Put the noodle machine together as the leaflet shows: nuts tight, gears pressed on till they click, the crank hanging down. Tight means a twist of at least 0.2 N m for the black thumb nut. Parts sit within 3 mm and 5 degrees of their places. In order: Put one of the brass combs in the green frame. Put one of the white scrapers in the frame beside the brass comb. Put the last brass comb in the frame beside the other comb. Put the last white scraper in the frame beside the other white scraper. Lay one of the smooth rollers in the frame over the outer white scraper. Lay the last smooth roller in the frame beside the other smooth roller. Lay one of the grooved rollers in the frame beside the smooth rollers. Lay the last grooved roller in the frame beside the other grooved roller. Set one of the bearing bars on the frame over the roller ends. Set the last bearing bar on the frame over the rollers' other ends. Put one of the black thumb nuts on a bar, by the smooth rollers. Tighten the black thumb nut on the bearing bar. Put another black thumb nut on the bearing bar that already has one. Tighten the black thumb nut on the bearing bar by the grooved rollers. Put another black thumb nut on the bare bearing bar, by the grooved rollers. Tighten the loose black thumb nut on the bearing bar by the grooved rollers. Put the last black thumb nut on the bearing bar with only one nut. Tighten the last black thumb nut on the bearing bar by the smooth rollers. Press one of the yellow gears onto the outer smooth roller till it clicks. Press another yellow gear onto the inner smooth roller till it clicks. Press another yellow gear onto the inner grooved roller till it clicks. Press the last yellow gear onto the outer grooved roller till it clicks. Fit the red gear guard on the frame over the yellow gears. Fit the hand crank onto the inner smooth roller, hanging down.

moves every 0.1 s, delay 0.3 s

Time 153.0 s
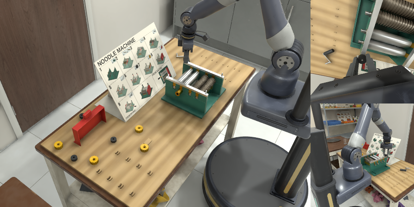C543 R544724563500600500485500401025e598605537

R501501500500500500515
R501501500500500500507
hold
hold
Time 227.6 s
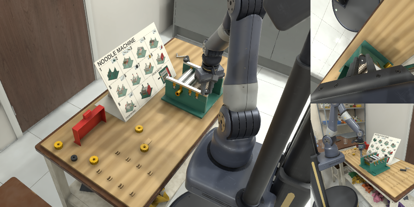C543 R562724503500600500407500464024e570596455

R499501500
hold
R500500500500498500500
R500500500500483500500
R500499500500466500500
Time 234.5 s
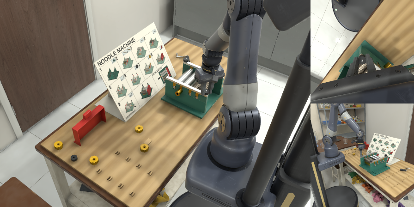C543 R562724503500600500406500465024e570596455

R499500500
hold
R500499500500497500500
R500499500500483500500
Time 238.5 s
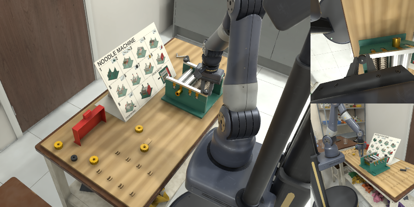C543 R562724503500600500417500556023e570596455

R499500500501557500500
R499500500500556500500
R499499500500556500500
R499499500500557500500
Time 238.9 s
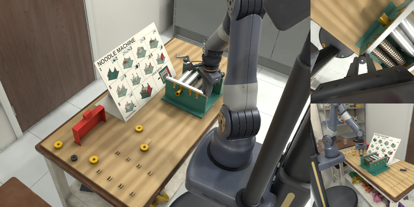C543 R562724503500600500482500598023e570596455

R499499500501557500500
R499499500501556500500
R499499500500556500500
R499499500501556500500
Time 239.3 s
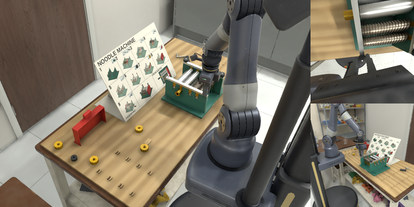C543 R562724503500600500570500571023e570596455

R499499500501556500500
R499499500500557500500
R499499500500557500500
R499499500501557500500
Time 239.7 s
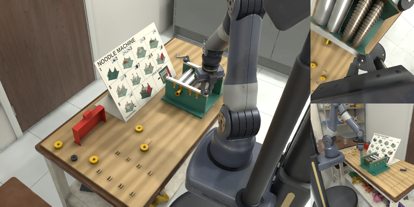C543 R562724503500600500600500507023e570596455

R499499500501557500500
R499499501500556500500
R499499501500557500500
R499499500500556500500
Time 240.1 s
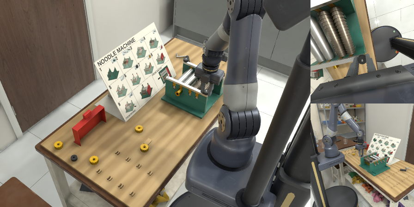C543 R562724503500600500571500429023e570596455

R499499500500557500500
R499499500500557500500
R499499500500556500500
R499499500500553500500
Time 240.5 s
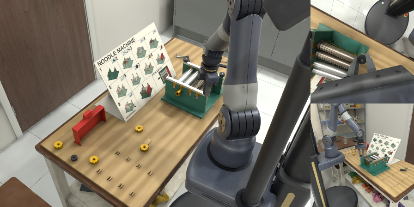C543 R562724503500600500494500400023e570596455

R499499501500548500500
R499499501500538500500
R499499501500526500500
R499499501500514500500
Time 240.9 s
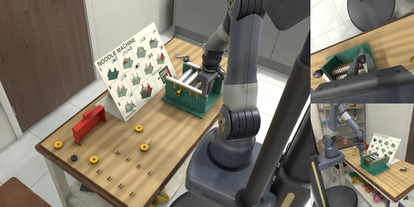C543 R562724503500600500423500436023e570596455

R499499501500505500500
hold
hold
R499499501500500500515
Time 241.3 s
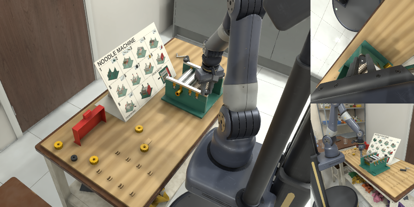C543 R562724503500600500407500464023e570596455

R499499501500500500509
hold
R500500499
R500500499500490500500
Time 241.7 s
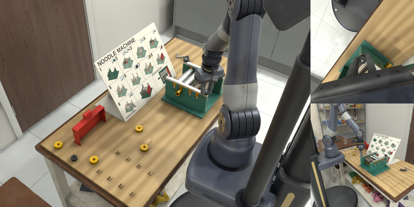C543 R562724503500600501406500465033e570596455

R500500500500474500500
R500500500500460500500
R500500500500450500500
R500500500500446500500
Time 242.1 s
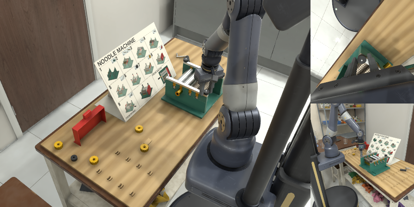C543 R562724503500600501411500454032e570596455

R500499500500444500500
R500499500499444500500
R500499500500444500500
R500500499500443500500
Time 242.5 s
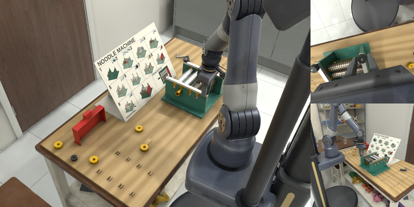C543 R562724503500600501467500406032e570596455

R501500499500443500500
R500500500500444500500
R500500500500445500500
R500500499500444500500
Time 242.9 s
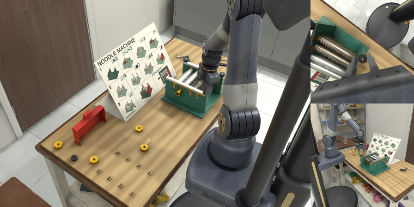C543 R562724503500600500549500413032e570596455

R500500499500443500500
R500499500500444500500
R500499500500444500500
R500499500500444500500
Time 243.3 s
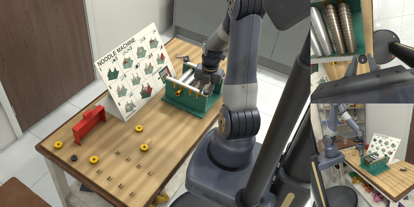C543 R562724503500600500598500479032e570596455

R501499500500444500500
R501499500500444500500
R500500500500444500500
R500500500500443500500
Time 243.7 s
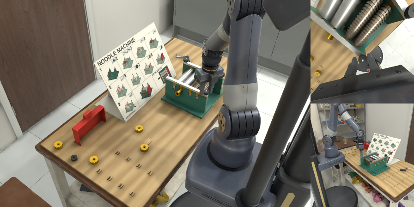C543 R562724503500600500580500559032e570596455

R500500500500445500500
R500500500501444500500
R500500500501444500500
R500500499500446500500
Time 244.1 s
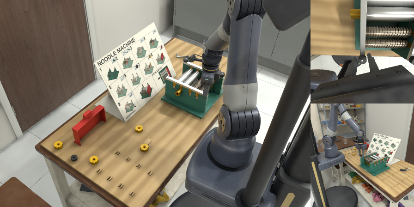C543 R562724503500600500509500600032e570596455

R500500500500449500500
R500500500500457500500
R500499500500468500500
R500499499500481500468
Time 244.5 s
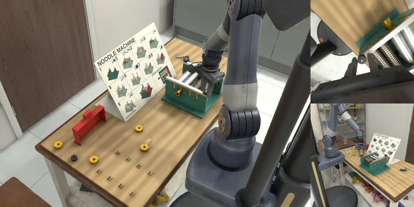C543 R562724503500600500433500574032e570596455

R500500499500492500500
hold
hold
R499500500501510500500
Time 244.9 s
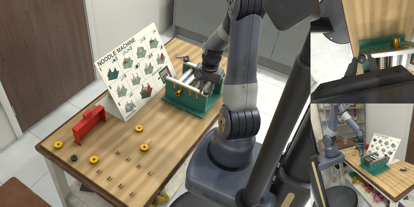C543 R562724503500600500409500541025e570596455

R499500500501526500500
R499500500500541500500
R499500500500551500500
R499500500500556500500
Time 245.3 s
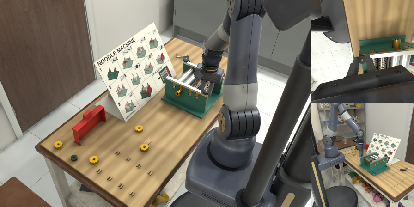C543 R562724503500600500413500550023e570596455

R499500500500557500500
R499500500500557500500
R499500500500558500500
R499500500500558500500
